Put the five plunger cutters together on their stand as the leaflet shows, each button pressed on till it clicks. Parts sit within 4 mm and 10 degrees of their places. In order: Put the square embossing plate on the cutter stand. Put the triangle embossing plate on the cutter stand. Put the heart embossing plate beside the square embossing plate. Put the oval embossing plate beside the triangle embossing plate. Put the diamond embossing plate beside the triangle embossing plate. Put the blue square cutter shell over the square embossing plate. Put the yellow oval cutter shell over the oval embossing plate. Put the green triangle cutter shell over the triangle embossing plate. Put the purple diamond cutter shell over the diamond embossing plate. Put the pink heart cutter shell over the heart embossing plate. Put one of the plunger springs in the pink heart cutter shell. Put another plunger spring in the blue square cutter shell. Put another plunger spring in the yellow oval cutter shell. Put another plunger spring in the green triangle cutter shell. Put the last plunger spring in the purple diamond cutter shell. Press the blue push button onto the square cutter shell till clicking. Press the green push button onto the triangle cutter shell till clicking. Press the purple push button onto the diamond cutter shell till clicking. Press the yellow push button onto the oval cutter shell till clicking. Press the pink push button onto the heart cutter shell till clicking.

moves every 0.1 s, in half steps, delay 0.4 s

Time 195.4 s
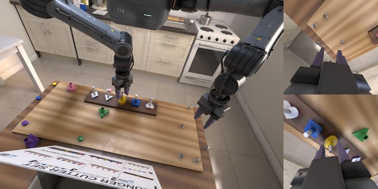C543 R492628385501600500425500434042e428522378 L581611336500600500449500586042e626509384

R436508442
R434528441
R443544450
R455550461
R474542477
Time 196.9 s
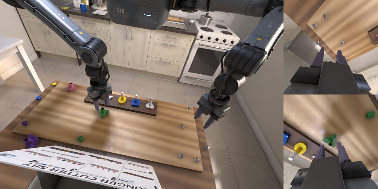C543 R469630364500600500425500434042e411519382 L581611336500600500449500586042e626509384

R499522498
R500512500
hold
R498502501
hold
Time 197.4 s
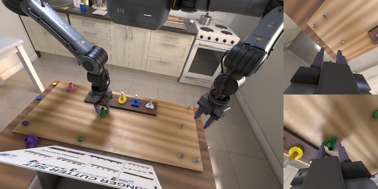C543 R469638364500600500425500434042e413525382 L581611336500600500449500586042e626509384

R500500500
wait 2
R501482502
R500458506
R503436524500502500500e483456505 Le500502500
R505424544500504500500e481448508 Le500500500
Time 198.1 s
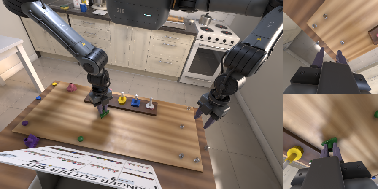C543 R469639364500600500425500434017e413525382 L581611336500600500449500586042e626509384

R508424562500506500500e482454510
R509432572502506499500e484460509 Le500498500
R509448570502504499500
R507464558500504500500
R505482544
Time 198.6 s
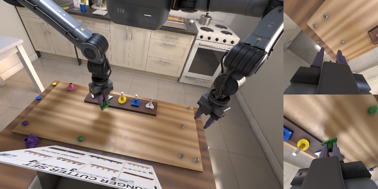C543 R470624371500600499423500436017e408514384 L581611336500600500449500586042e626510384

R504494528
R504502513
R502506506
hold
R500500500500502500500
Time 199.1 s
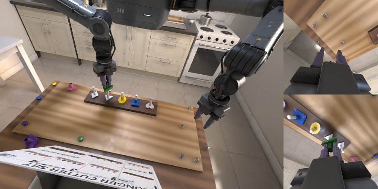C543 R471613387500600499421500439017e407510385 L581612336500600500449500586042e626509384

R500500500
hold
R500502500
R500510500
R500522500
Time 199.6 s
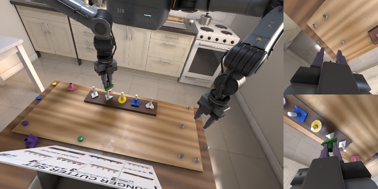C543 R472614389500600500421500439017e407511384 L581611336500600500449500586042e626509384

R500528500
R500532500
R500538500
R500542500e507524496
R500544500
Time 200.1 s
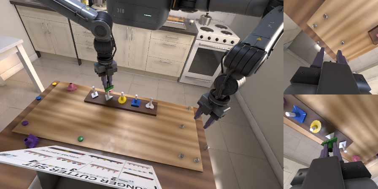C543 R472617389500600500420500439017e407514384 L581611336500600500449500586042e626509384

R499544498
R500538500
R498530501
R500520500500498500500
R500512500
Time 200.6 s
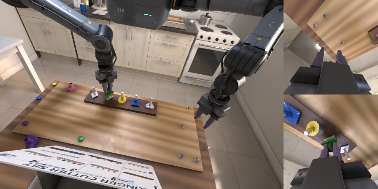C543 R472628388500600500420500439017e409522383 L581611336500600500449500586042e626509383

hold
hold
R500502500500500500525
hold
hold
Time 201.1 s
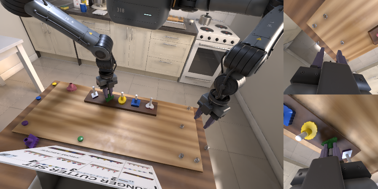C543 R472635388500600500421500439017e410525383 L581611336500600500449500586042e626509383

hold
hold
hold
hold
hold
R498482501
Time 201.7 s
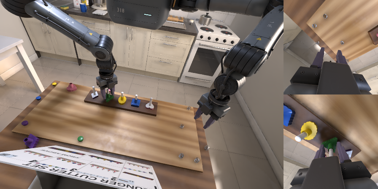C543 R472635388500600500421500439042e410526383 L581611336500600500449500586042e626509383

R500462500
R502452499500504500500e498464499
R502450499500506500500e498460499
R492452488500510500500
R477458472500516500500
R456470451500522500500
R438480433500528500500
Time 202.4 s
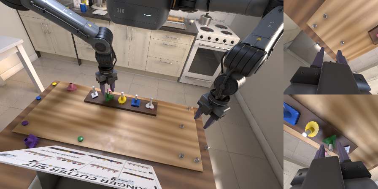C543 R472625388500600500420500441042e409518383 L581611336500600500449500586042e626509384

R430488427502530499500
R427494426500530500500e462486526
R427500426500530500500
R427504426500530500500
R424508429501530502500
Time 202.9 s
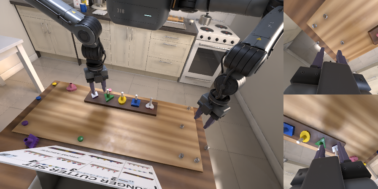C543 R459617374500600500408500460042e396513390 L581611336500600500449500586042e626509384

R426508428501532502500
R428510428498532501500
R426514428498530501500e498508501
R424516429500530500500e506512494
R428518428498530501500e511516488
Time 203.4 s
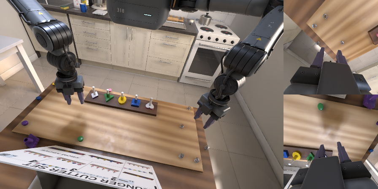C543 R440618355500600501401500486042e390512394 L581611336500600500449500586042e626509383

R429522430498530501500e520522483
R429526432498530501500e527530479
R431530437500528500500e537538476
R440532445501526502500e547540475
R459528462499518502500e538534480
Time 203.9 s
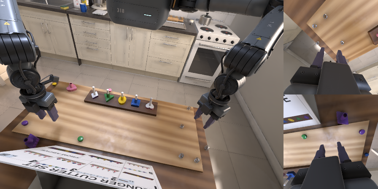C543 R418623333500600500402500519042e393517392 L581611336500600500449500586042e626509383

R477520478498510501500e524524489
R486514489498506501500e512514492
R494508495498504501500
R498504499
hold
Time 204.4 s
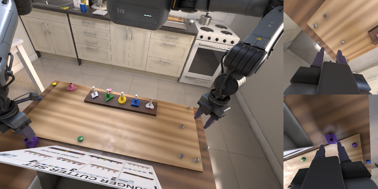C543 R404631320500600501408500538042e403527387 L581611336500600500449501586042e626509384

hold
hold
R499518498500502500500
R499534498500506500500
R502538499500506500500
R499534498500504500466
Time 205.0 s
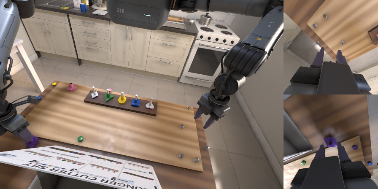C543 R403632320500600500408500540042e403528386 L581611336500600500449500586042e626509384

R500524500
R500512500500502500500
hold
hold
R500500500
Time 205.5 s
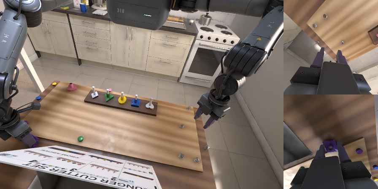C543 R403641319500600500410500544042e408535385 L581611336500600500449500586042e626509384

hold
hold
hold
R503486503500494500500
R507472510502486499500
R519464530503466495500
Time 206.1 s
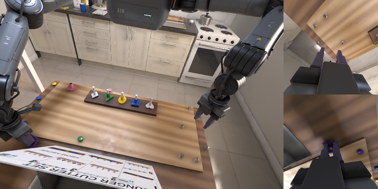C543 R402641319500600500410500544017e408536385 L581611336500600500449500586042e626509384

R536462550502444493500e439438525
R544462564502436491500
R548466569503432489500
R549468571501432489500e450470536
R549470571501432489500
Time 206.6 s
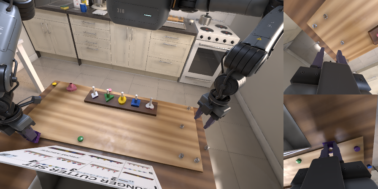C543 R407634326502600501402502519017e398526389 L581611336500600500449500586042e626509384

R549472571498430488500
R550472568498430486500
R551474570496432487500
R551476570496434487500
R549476571494434487500
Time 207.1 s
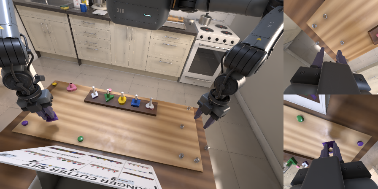C543 R419626343509599505408510461017e387517396 L581611336500600500449500586042e626509384

R549476571493432485500
R551478572493432485500e480498523
R551480570492434486500e483500520
R551482572489434485500e488492516
R551484570489434485500e491490511
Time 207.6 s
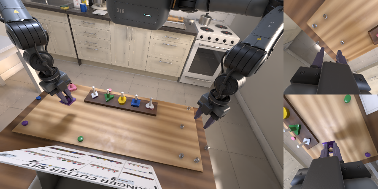C543 R433618363518598508454516413017e380511404 L581611336500600500449500586042e626509384

R545488566489440485500e493496511
R541492559490448486500e497498505
R530498543493462490500
R518504524496478493500
R510506512499488496500
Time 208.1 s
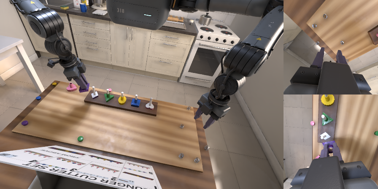C543 R448613385526596513523507403017e375509410 L581611336500600500449500586042e626509384

R504506505499492498500
R501504502
hold
hold
hold
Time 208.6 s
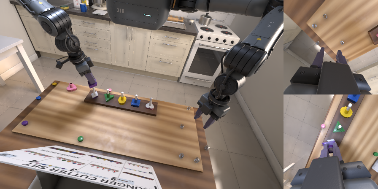C543 R453614392528595515544501410017e375510409 L581611336500600500449500586042e626509384

R500510500498500499500
R500522500
R502530499e501526496
R501534498e501538498
R500538500
R498542501
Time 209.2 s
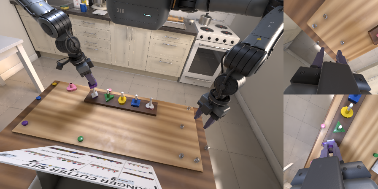C543 R453615392529595514544499410017e375511410 L581611336500600500449500586042e626509384

R500544500
R500544500
R500538500e502530499
R500530500e496534507
R500518500e496524507
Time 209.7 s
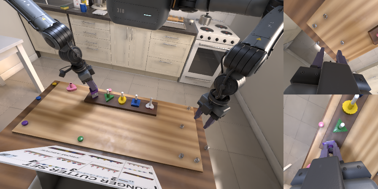C543 R453626392529595514544500410017e376519408 L581611336500600500449500586042e626509384

R499510498e501512502
Re500502500
R500502500
hold
hold
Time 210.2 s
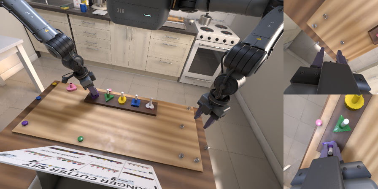C543 R453634392529595514544499410017e376527408 L581611336500600500449500586042e626509384

R500502500498500501525
hold
hold
hold
hold
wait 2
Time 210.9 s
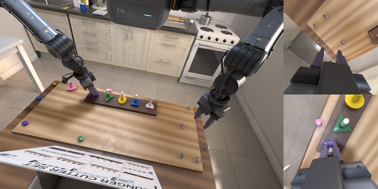C543 R453635392529595513544499410027e377527408 L581611336500600500449500586042e626509384

hold
R501488496501508502500
R498474492504516505500
R479468494505528511500
R460466500507540515500
R443470511507550517500
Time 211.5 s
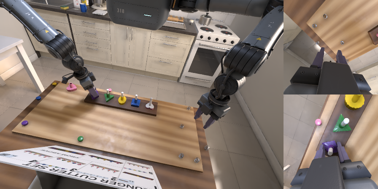C543 R453634391529595513542499409042e376527408 L581611336500600500449500586042e626509384

R431476519508558519500e466476548
R427484526506560519500
R426490531504560520500
R427496535503562518500
R429504534501562516500
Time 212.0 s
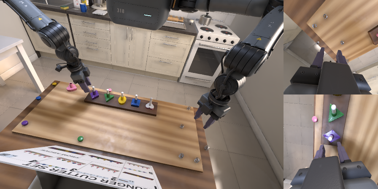C543 R443626392521597509507508401042e372523414 L581611336500600500449500586042e626509384

R433514535499560517500
R442522536498554515500
R463524528499540511500
R478520517498528507500
R490514507497516505500
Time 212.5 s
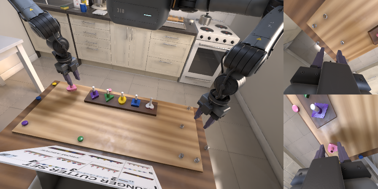C543 R421625402506600502444505418042e361521435 L581611336500600500449500586042e626509384

R495508506499508502500
hold
hold
hold
R502518499
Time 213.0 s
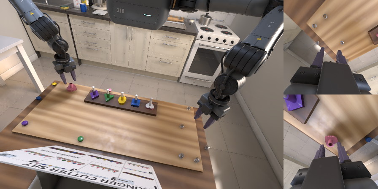C543 R414630407500600500425500434042e360523440 L581611336500600500449500586042e626509384

R502534501
R501536502
R498532501500500500466
R500522500
R502512499
hold
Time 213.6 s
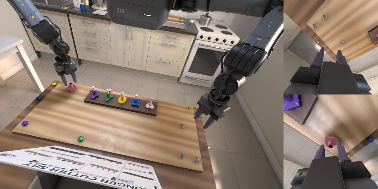C543 R415635407500600500425500434042e361526438 L581611336500600500449500586042e626509384

hold
hold
R500500500
hold
hold
